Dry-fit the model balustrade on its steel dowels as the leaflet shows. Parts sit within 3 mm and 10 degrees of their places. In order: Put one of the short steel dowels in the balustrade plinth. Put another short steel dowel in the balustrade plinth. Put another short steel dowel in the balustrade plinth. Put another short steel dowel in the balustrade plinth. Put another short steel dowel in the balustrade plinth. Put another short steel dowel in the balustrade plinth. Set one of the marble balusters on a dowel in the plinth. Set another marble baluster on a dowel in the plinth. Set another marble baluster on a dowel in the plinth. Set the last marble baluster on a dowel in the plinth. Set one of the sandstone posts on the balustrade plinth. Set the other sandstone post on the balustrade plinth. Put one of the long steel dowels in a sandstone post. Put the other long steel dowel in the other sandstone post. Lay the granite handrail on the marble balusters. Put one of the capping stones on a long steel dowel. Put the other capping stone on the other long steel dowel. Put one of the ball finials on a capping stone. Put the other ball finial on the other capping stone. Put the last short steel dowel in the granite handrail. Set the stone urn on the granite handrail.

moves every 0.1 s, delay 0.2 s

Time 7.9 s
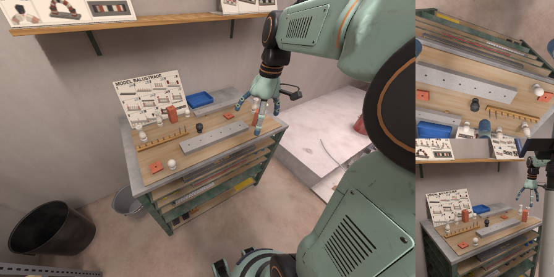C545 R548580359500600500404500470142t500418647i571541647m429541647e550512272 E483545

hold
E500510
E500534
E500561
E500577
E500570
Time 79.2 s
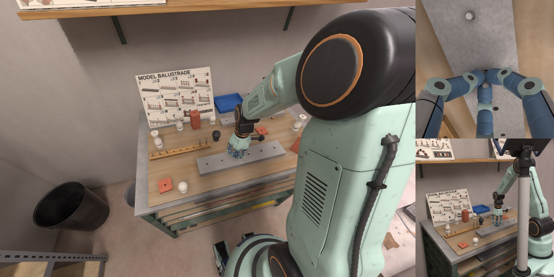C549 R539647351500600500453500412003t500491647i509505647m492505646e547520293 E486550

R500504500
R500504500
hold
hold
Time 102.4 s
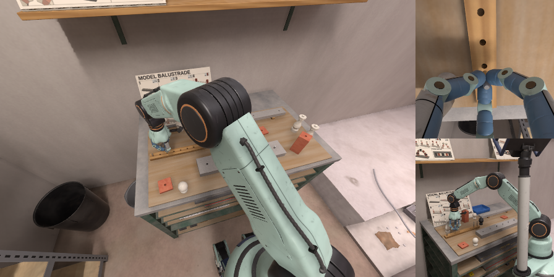C549 R452645360500600500469500405003t500492646i509505646m491505646e507545305 E486550

R524477486500497500500
R536489480499496499500
R542496478499496499500
R544500478500495500500
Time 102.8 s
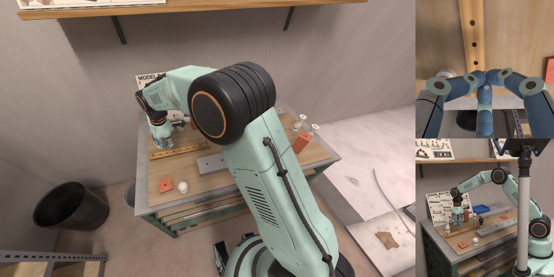C549 R460635355500600500471500404003t500492646i509505646m491505646e513536300 E486550

R547501481500494500500
R547502486499493499500
R547502490499493499500
R546502491500493499500
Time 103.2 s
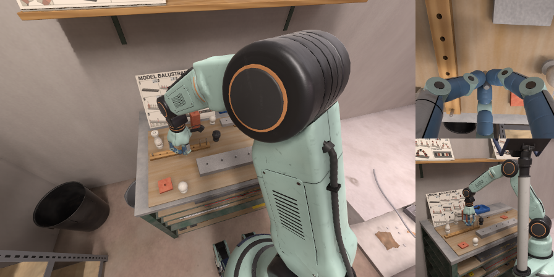C549 R482635346500600500481500402003t500492646i509505646m491505646e527523291 E486550

R542504492500493499500
R537507494500494500500
R524512496500496500500
R512516498500498499500
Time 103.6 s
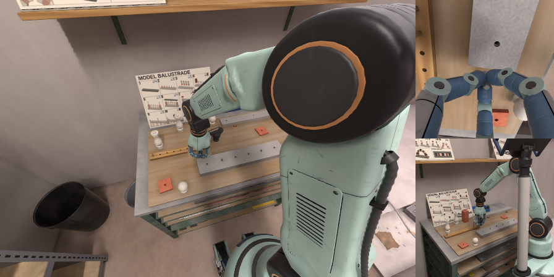C549 R498636343500600500490500401003t500493646i509505646m491505646e534519287 E486550

R504517498
R501515499
R501512499
R501509499
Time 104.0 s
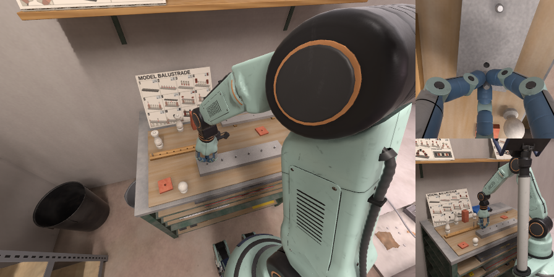C549 R503643342500600500493500400003t500493646i509505646m491505646e536519288 E486550

R500505500
hold
hold
hold
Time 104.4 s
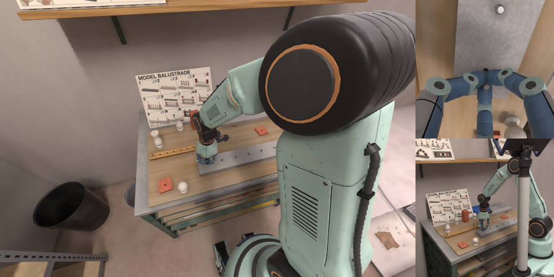C549 R504646342500600500493500400003t500493646i509505646m491505646e535521290 E486550

R500501499
R500503499
R500504500
R500505500
R500504500
R500504500t500506497m511495494
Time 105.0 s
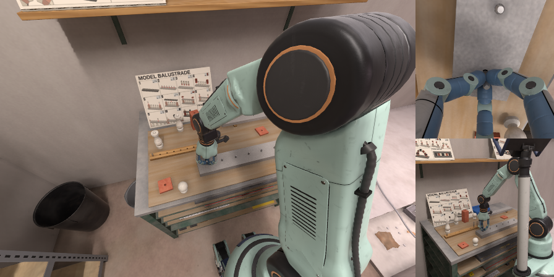C549 R504647342500600500492500400003t500493646i509505646m491505646e534521291 E486550

R500504500
R500504500
hold
R500501500
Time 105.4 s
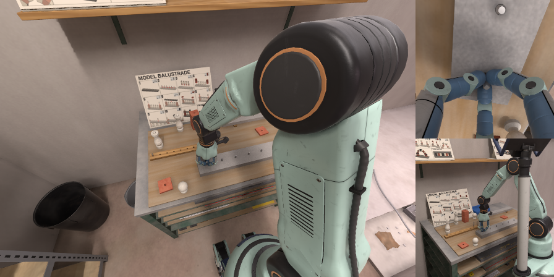C549 R504649342500600500493500400003t500492646i509505646m491505646e534522292 E486550

hold
hold
Rt500505498i491497495m508496496
Rt500502500i497499499m503499499
Rt500499500i501501500m499501500
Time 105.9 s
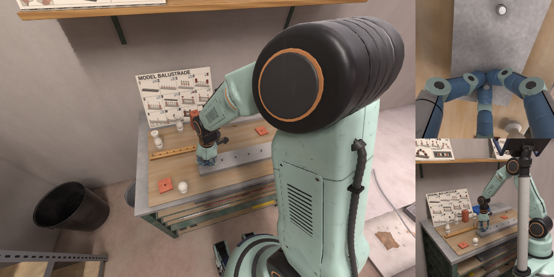C549 R504650342500600500492500400003t500492646i509505646m491505646e533522292 E486550

Rt500497500i503501500m497502500
Rt500495500i504502500m496502500
Rt500484500i512507500m488507500
Rt500482499m489506500
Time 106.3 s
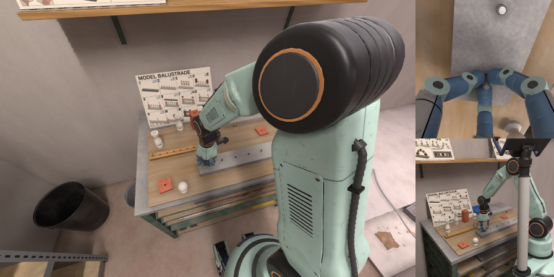C549 R504650342500600500492500400007t500490646i511506646m489507646e533522292 E486550

Rt500483499i508505500
Rt500494500i503502500m497502500
Rt500502501
hold
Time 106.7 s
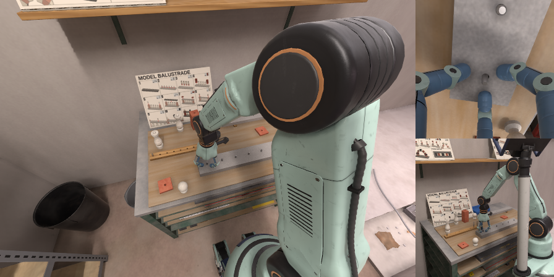C549 R504650342500600500492500400035t500472645i521512646m478513646e533522292 E486550

hold
Rt500502500m501499500
Rt500503499i496498499m504498499
Rt500506498i492495497m508495497
Rt500508497i489494496m510494496
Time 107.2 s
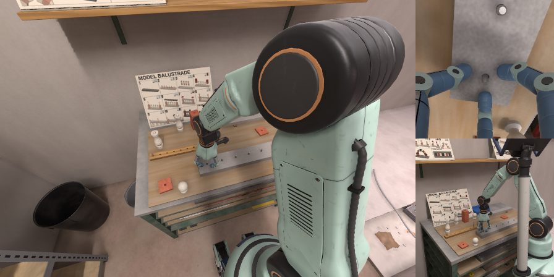C549 R504650342500600500492500400033t500475647i521512646m479512646e533522292 E486550

Rt500498501i503501501m498501501
hold
Rm493504503
hold
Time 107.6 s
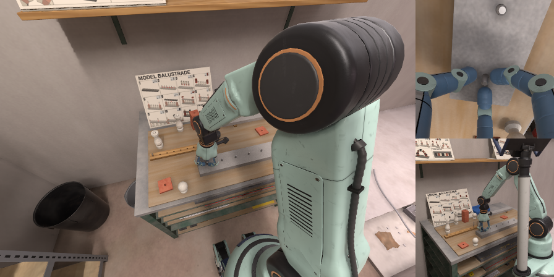C549 R504650342500600500492500400026t500478646i517510645m483510645e533522292 E486550

R500496500
R500492500
R500484500
R499477500500501500500t500499500i501501500m499501500
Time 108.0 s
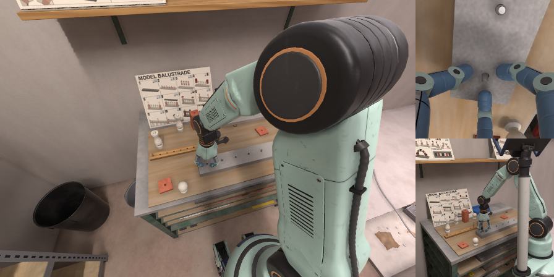C549 R504648342500600500492500400032t500476647i520512646m479512646e534521291 E486550

R493473502500505500500
R486473506500510500500t500498500i502502500m498501500
R481477508499514500500t500498500
R478483509499516500500t500497500i503502500m497501500
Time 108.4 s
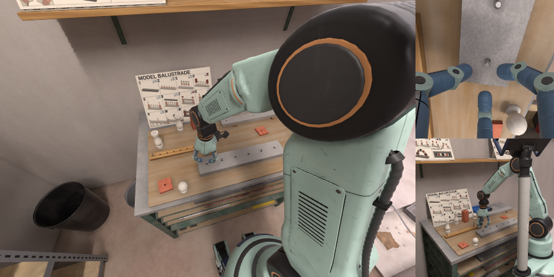C549 R501637343500600501485501401034t500475647i521512646m478513646e536518286 E486550

R476488510500517500500
R475488510500518500500t500497500i503501500m497502500
R474488510500518500500
R475488510500517500500t500497500i503501500m497502500
